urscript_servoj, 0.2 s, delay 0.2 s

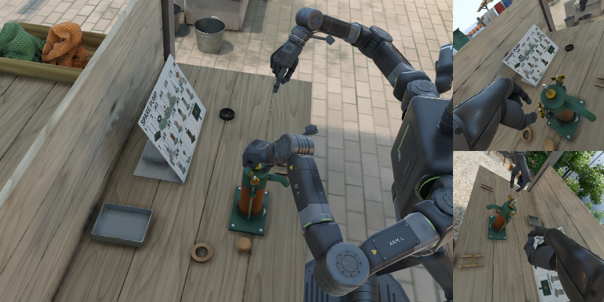R joints 87 72 -62 100 113 -76 -29, 448 -308 1102, 5 7 -100, 53 84 9, 0, tips 33 78 94, 29 110 121, 5 40 64, -10 38 58, -22 38 55. L joints 90 41 -73 110 74 -68 38, 485 65 1062, 1 -11 -99, -83 56 -7, 9, tips 15 -30 125, 15 -64 125, 6 -44 74, -10 -40 66, -21 -39 59. Torso joints 293. Base. Camera 492 947 2000, 7 -70 -71, -99 -16 6
servoj([1.5218, 1.2610, -1.0907, 1.7441, 1.9651, -1.3190, -0.5001]) # right
rq_move(255) # right
set_thumb([0.033, 0.078, 0.094]) # right
set_index([0.029, 0.110, 0.121]) # right
set_middle([0.005, 0.040, 0.064]) # right
set_ring([-0.010, 0.038, 0.058]) # right
set_little([-0.022, 0.038, 0.055]) # right
servoj([1.5722, 0.7203, -1.2782, 1.9191, 1.2850, -1.1926, 0.6561]) # left
rq_move(231) # left
set_thumb([0.015, -0.030, 0.125]) # left
set_index([0.015, -0.064, 0.125]) # left
set_middle([0.006, -0.044, 0.074]) # left
set_ring([-0.010, -0.040, 0.066]) # left
set_little([-0.021, -0.039, 0.059]) # left
set_torso([0.293])
set_base([0.000, 0.000, 0.0000])

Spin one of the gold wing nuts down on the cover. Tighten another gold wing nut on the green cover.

set_thumb([0.033, 0.078, 0.095]) # right
set_middle([0.005, 0.040, 0.065]) # right
set_little([-0.023, 0.037, 0.055]) # right
servoj([1.6089, 0.6573, -1.3140, 1.9396, 1.1498, -1.3450, 1.0330]) # left
rq_move(232) # left
set_middle([0.007, -0.044, 0.074]) # left
set_ring([-0.010, -0.040, 0.065]) # left
set_little([-0.022, -0.039, 0.059]) # left
set_base([0.000, 0.000, 0.0001])
